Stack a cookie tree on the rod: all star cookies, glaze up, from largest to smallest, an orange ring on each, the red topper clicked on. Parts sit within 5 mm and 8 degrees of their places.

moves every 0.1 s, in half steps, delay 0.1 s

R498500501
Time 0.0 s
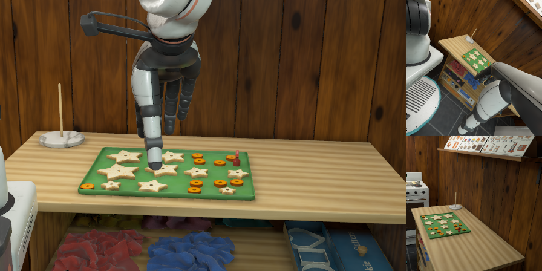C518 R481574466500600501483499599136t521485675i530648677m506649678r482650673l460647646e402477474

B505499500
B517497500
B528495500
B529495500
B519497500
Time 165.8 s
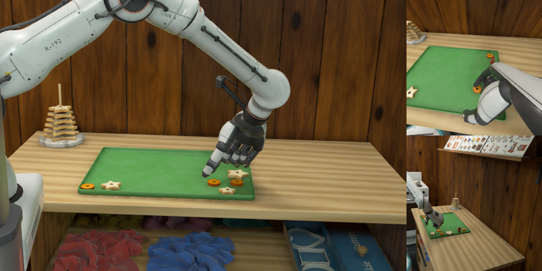C518 R509631588447584488518526595052t521516676i522617678m509562605r486557594l470555585e462517522

hold
R499498498
Rt500503500i499497500
R499502503502498496500t500506497i499492492
R498506508505498492500t500511489i500488484
R496512517506498487500t501511481i502488480
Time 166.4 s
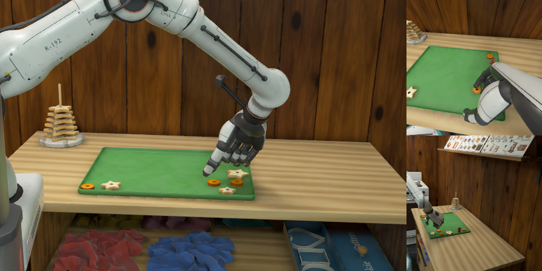C518 R510631588448585488518525595043t522521675i521609673m509562605r486557594l470555585e462517522

R498520523509496480500t501506487i501497491
R497526530513494475500t501503491i501498494
R497530533515496472500t501503497i501498498
R496528531515498472500t501502498i501498498
R497524525513498475500t501501499
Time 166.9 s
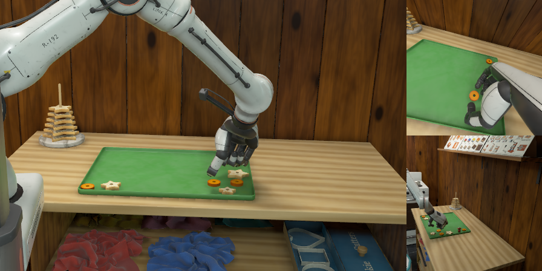C518 R510638596466594495518512598028t523532657i524600657m509562605r486557594l470555585e459514524

R498516515510498482500t500500498
R498510508507500489500
R498504504
R498500501501500497500
hold
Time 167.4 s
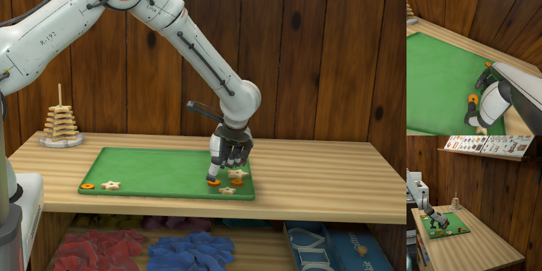C518 R511642600477597501518504598027t523532655i524600657m509562605r486557594l470555585e457512525

hold
R501510494
R504522491
R504526491
R501520497
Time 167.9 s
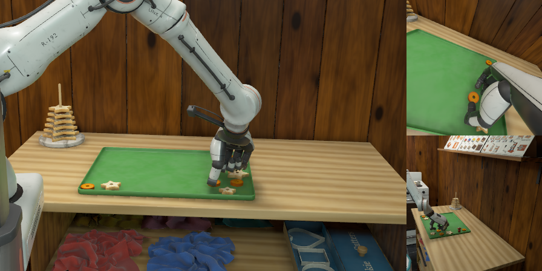C518 R512645599477597500518504598027t523532655i524600657m509562605r486557594l470555585e458513525

R497512499
hold
hold
Rt501508500i500495501
Rt501513500i501489501
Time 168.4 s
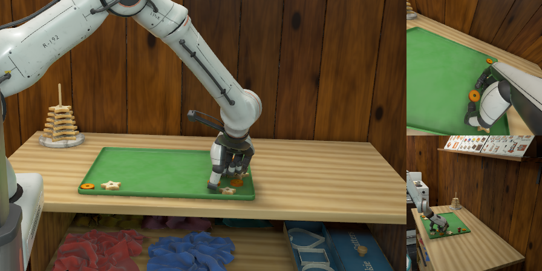C518 R512647599478597501518503598027t523533655i524599656m509562605r486557594l470555585e459515525

Rt501513500i501489501
Ri501489500
Rt500496499i500499499
Rt500499497i501497497m500500497r500500497l501501497
Rt500502497i501496497m500499495r500500496l501501496
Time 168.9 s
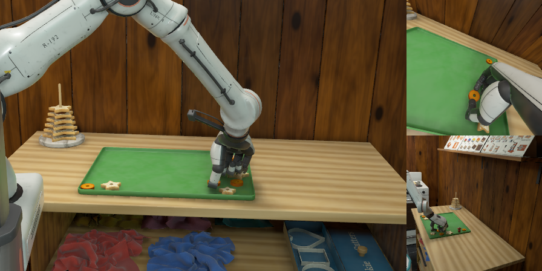C518 R512647599478597501518504598016t524539655i525591657m509562605r486557594l470555584e459515525

Rt500502499i500498499r500500496
Rt500505499i500496499m500500495r500500496l501501496
Rm500500495r500500496
Rt501505499r500500496l500501497
Ri501495499m500500496r499501496l500501497
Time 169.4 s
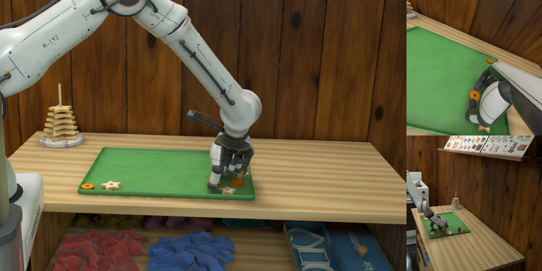C518 R512648599477597500518504598015t524540654i525590656m509561597r486557587l470557578e459515525

R500496500t501506499m500501497l500501497
R499492498i501494498m500501497r500501497l500501497
R497484499t501508498i501493498m500501497r500501497
R497472499
R497466502m500501497r499502498l500501498
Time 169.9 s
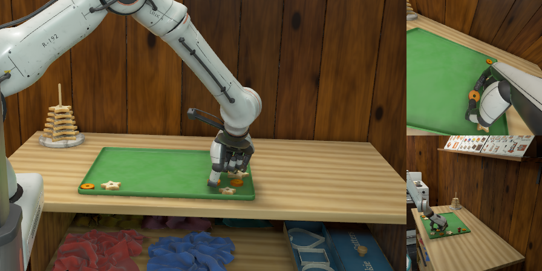C518 R512646599478597500518504598015t524540655i525589656m509562592r486559582l469559574e458514525

R490466504
R476466515
R459464528500496500500m500501499r500501499
R440464540498494501500
R428462550498494501500
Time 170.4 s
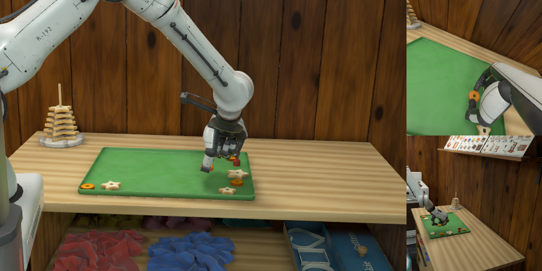C518 R505636603478597500516504599015t524540655i525589656m509564589r486560580l469560572e453508525

R419460555498494501500
R417462556498494501500
R416464558498494501500
R416462558500494500500
R416464558500494500500
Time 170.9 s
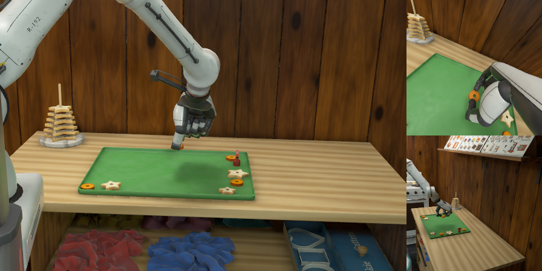C518 R484627619478597497511506599016t524540655i525589656m509564589r486561580l469560572e440501529

R414464559499494503500
R414464559499494503500
R414464559500494500500
R414464559500494500500
R415466556500494500500
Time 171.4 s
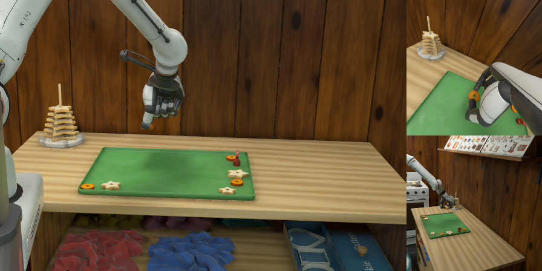C518 R461618635478597494505507600016t524540655i525589656m509564589r486561580l469560572e429497533

R416466558500494500500
R416466558501494502500
R416466558501494502500
R414466559498494501500
R413468557498494501500
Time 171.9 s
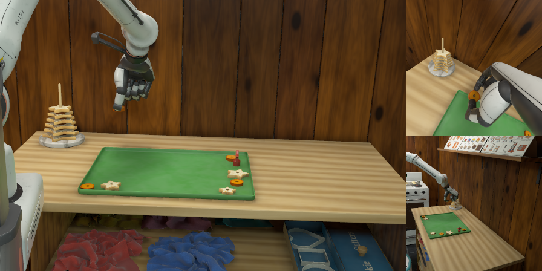C518 R438609651478597492500508600016t524540655i525589656m509564589r486561580l469560572e420496538

R414468559500494500500
R416470558501494502500
R414468559501494502500
R414470559500494500500
R414474559500494500500
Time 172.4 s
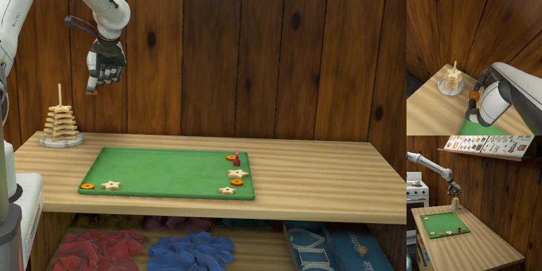C518 R414601667478597488494510599016t524540655i525589656m509564589r486561580l469560572e412500546

R416476558
R416478558503496501500
R424484552503496501500
R435492543
R452498532
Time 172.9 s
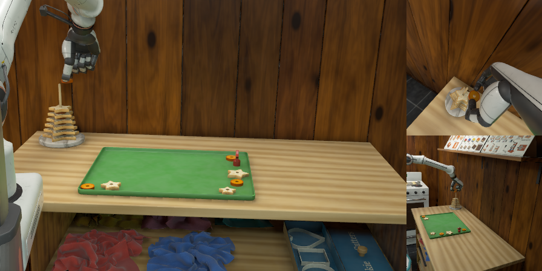C518 R392596682479597487490511599016t524540655i525589656m509564589r486561580l469560572e404508556

R472502520
R485502510
hold
hold
hold
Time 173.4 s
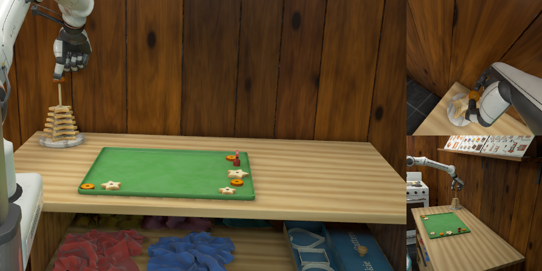C518 R386597687479597487490511599016t524540655i525589656m509564589r486561580l469560572e401513560

hold
hold
R502498496
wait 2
R502496499500498500500
hold
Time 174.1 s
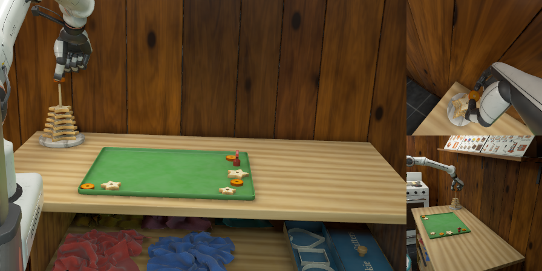C518 R387597686479597488490510599016t524540655i525589656m509564589r486561580l469560572e401513560

R501500497
R501506497
R499512498
R499520498
R500526496
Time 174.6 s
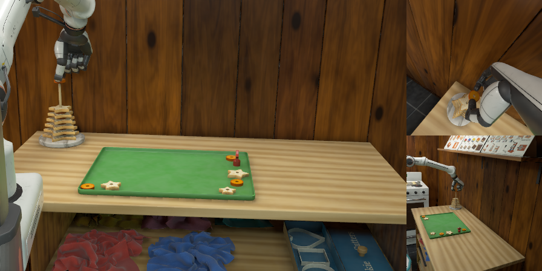C518 R387598686479597488489510599016t524540655i525589656m509564589r486561580l469560572e401513560

R501540497
R501556497
R501564497
R501560497
R501542497
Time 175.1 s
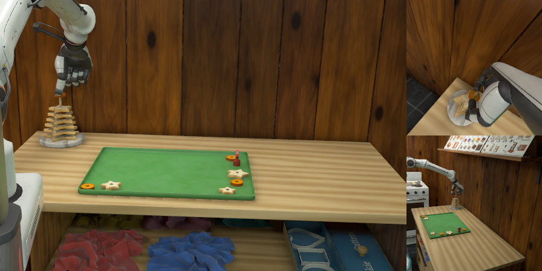C518 R387611686479597487489511599015t524540655i525589656m509564589r486561580l469560572e401517562

R501524497
R501510497
hold
Rt501507497i500495498r500501499
Rt501506498i500496499
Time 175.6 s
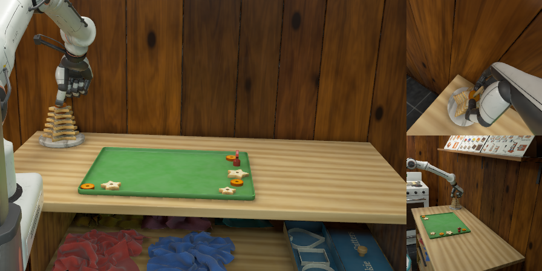C518 R387618686479597487489510599015t524540655i525589656m509564589r486561580l469560572e402519564

Rt501504498i501497499
Rt500501500i500499500r500499500
Rt500499500i500501500
Rt500498500
Rt500497500i500502500
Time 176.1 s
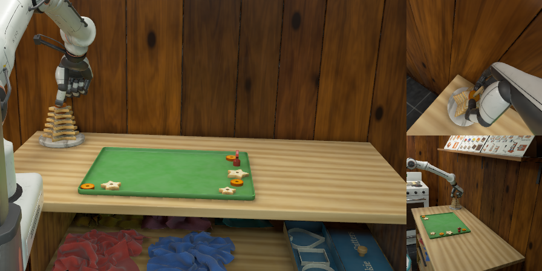C518 R387618686479597488489510599016t525540655i525590657m509564589r486560580l469560572e402518564

Rt499497500i500503500
Rt499495500i499507500m500499503r500499502l500499502
Rt499494500i499509499m500499508
Rm500499508r500498508l501497507
Rt499498500m500500509l501498504
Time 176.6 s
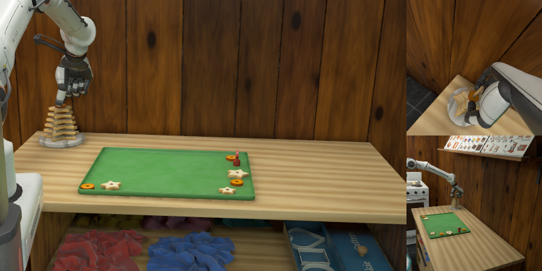C518 R387618686479597488489510599025t524534655i524598657m509563592r486559581l468559574e402518564

Rm500499508l501498507
Rm500499507r500500503l501499506
R502496499r500500503
R504486500r500500503
R511476498r500500503l500500501
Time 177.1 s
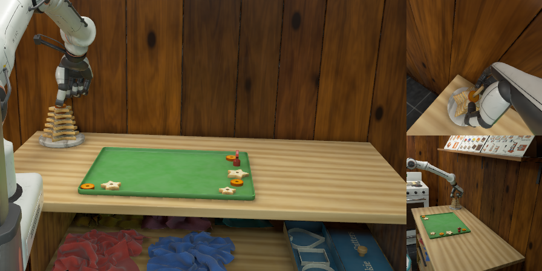C518 R387618686479597488489510599028t523532655i524601656m509562605r486558590l470555583e402519564

R526470500
R542472500r500499502
R555482489498504501500
R563490477498508504500
R577496461496512505500
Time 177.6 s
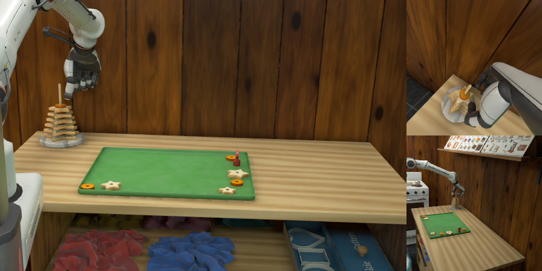C518 R395612686479597488490511599028t523532655i524601656m509562605r486557593l469555584e405517562

R590498451496516505500
R594502443497518507500
R595504441497516507500
R593506442496516505500
R593506442494518506500
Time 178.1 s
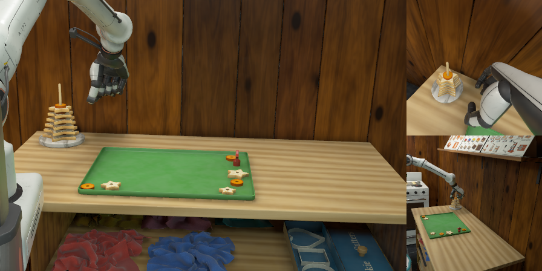C518 R419612673472595489504512599028t523532655i524601656m509562605r486557594l469555584e414509554

R592506440494518506500
R592506440497518507500
R590506441497518507500
R592506440496518505500
R592506440496518505500
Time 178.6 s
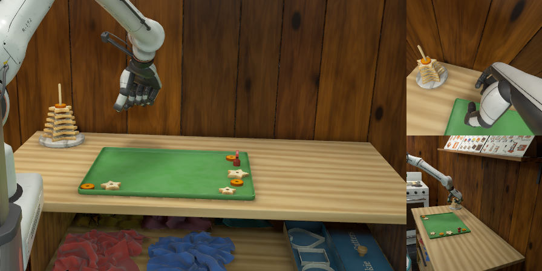C518 R444614658464593492520516597028t523532655i524601656m509562605r486557594l469555584e424504546

R594506439497518507500
R594508439497518507500
R592508440497518507500
R591510438499518506500
R591510438499518506500
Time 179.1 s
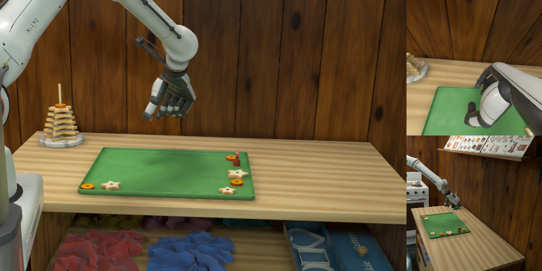C518 R469616643457590498535519591028t523532655i524601656m509562605r486557594l469555584e434503539

R591508438499518506500
R590508441499518506500
R592510440499520506500
R590512441500518507500
R585510444501516506500
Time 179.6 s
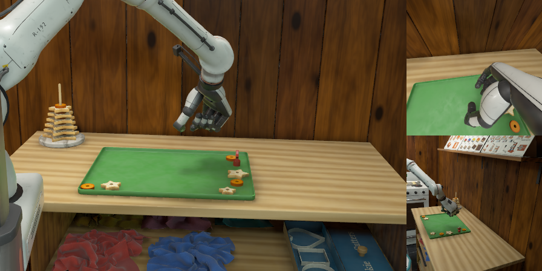C518 R494619627451587506550523584028t523532655i524601656m509562605r486557594l469555584e445506532

R580512447500516504500
R570512454499514503500
R563514458499512503500
R561516462499512503500
R556518465499510503500
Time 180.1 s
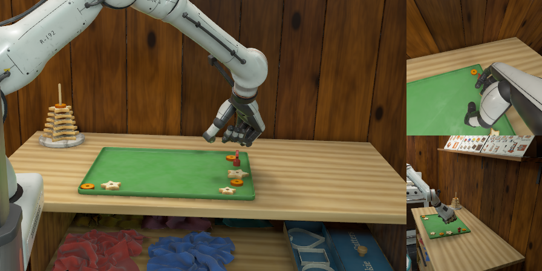C518 R515623614448584513560525576028t523532655i524601656m509562605r486557594l469555584e455512527

R540518473
R523516483
R508508495
hold
hold
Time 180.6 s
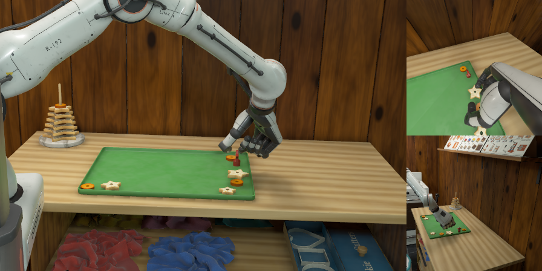C518 R525627608447583515562526574028t523532655i524601656m509562605r486557594l469555584e461518525

hold
hold
hold
R496498500
hold
hold
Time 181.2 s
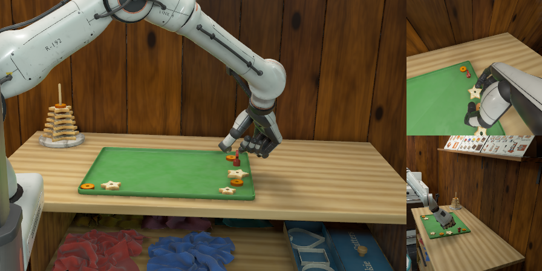C518 R524627609447584515563526574028t523532655i524601656m509562605r486557594l469555584e461518525

hold
R495504496t499496507i498504508
R494512494t496493515i498510518
R491516494t498490518i498513519
R491516494502502499500t501489513i500509511
R491516494i500505504
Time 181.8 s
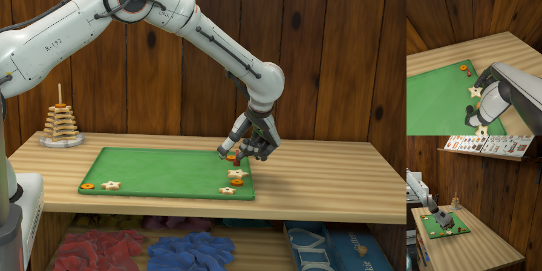C518 R523630608447584515562526574042t520524670i521612674m509562605r486557594l469555584e461518525

R493518493500500500500t501495502
R494520494t502499501
R495518496t502498500
R493512497t499499500
R488508496
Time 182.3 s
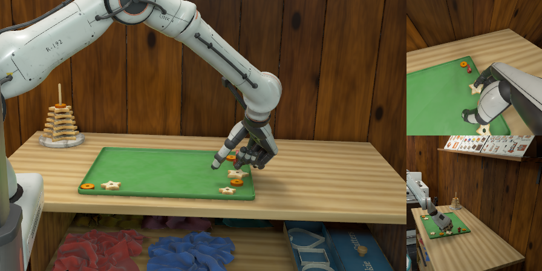C518 R522635607447584516563526573052t524516677i521618678m509562605r486557594l469555584e462519526

R480504494t498500500
R472500494
R469500491
R471498492i500499500
R482486495
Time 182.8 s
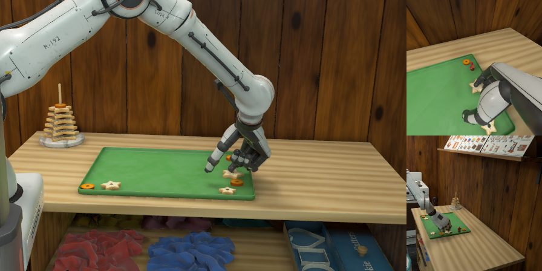C518 R517636605448584516563525573053t522515677i521618678m509562605r486557594l469555584e459515525

R492472498
R497466499
R497472499
R499482498
hold
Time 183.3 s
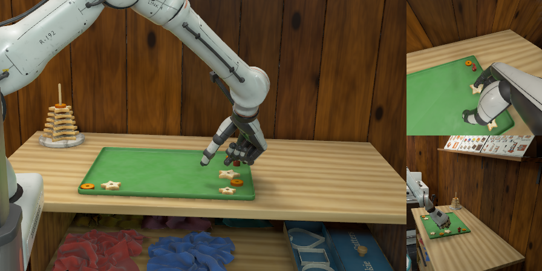C518 R515631605448584516563526573053t522515677i521617678m509562605r486557594l469555584e456511524

hold
hold
R502502503500500496500t500505499i500494496
R504506507499498491500t500509494i500489486
R508514514498496482500t500512485i502487480
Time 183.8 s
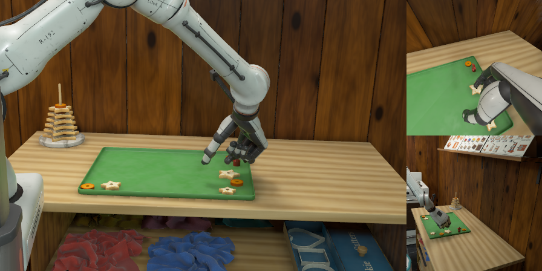C518 R515631605449585515563525573047t522518676i521612675m509562605r486557594l469555584e456511524

R514522519499494472500t501509484i501496491
R517526523499494468500t500502492i501497493
R519530523499494465500t501503492i500500499
R519530526498496463500t501502496i501498496
R516526521499498468500t502502497
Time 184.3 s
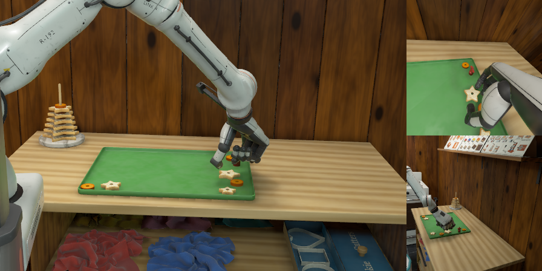C518 R521638611472595512563509577030t523530658i523602658m509562605r486557594l469555584e454511527

R511518514500498477500t502500498
R509510506499500484500t501500499
Rt499501499
R498498501
Rt499501499
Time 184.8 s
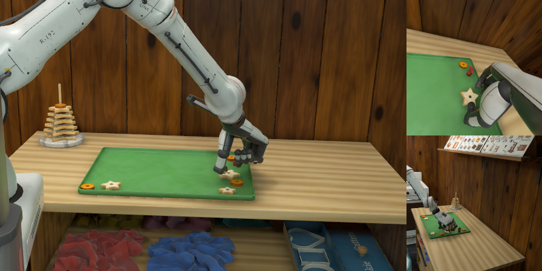C518 R525642613487599510563500577029t524532655i524601657m509562605r486557594l469555584e453512530

hold
hold
R500510496500498500500
R499522494500496500500
R500526496502496499500
R499520498
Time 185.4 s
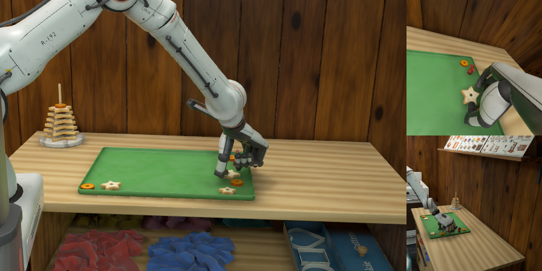C518 R525646613487599510562500578028t523532655i524601657m509562605r486557594l469555584e454513531

R499512498
hold
hold
Rt500505500i500497500
R497502499t501507500i501492500
Ri501489500
